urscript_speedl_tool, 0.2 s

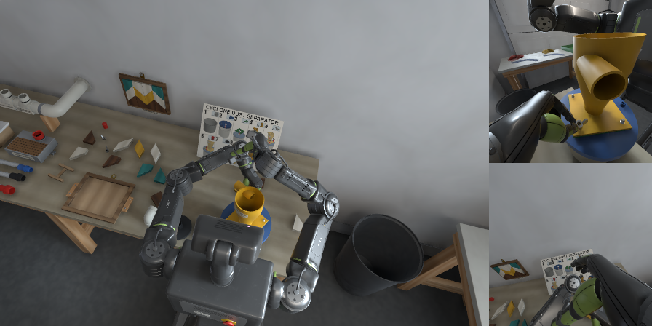R 53 822 709, -64 64 43, 56 0 83, 96, tips 15 -12 123, 21 106 124, 3 107 126, -13 107 121, -28 104 102. L 95 1121 652, -22 82 -53, -86 9 50, 0, tips 15 -41 125, 16 -54 125, 6 -45 63, -10 -43 56, -22 -42 51. Base. Camera 1314, 6 80 60, 100 -7 0

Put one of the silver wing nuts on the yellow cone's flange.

speedl(in_tool([0.000, 0.000, 0.000, 0.00, 0.00, 0.00]), a=5) # right
rq_move(0) # right
set_thumb([0.000, 0.000, 0.000]) # right
set_index([0.000, 0.000, 0.000]) # right
set_middle([0.000, 0.000, 0.000]) # right
set_ring([0.000, 0.000, 0.000]) # right
set_little([0.000, 0.000, 0.000]) # right
speedl(in_tool([-0.005, 0.000, 0.014, 0.00, 0.00, 0.00]), a=5) # left
rq_move(255) # left
set_thumb([0.000, 0.000, 0.000]) # left
set_index([0.000, 0.000, 0.000]) # left
set_middle([0.000, 0.000, 0.000]) # left
set_ring([0.000, 0.000, 0.000]) # left
set_little([0.000, 0.000, 0.000]) # left
set_base([0.000, 0.000, 0.00])
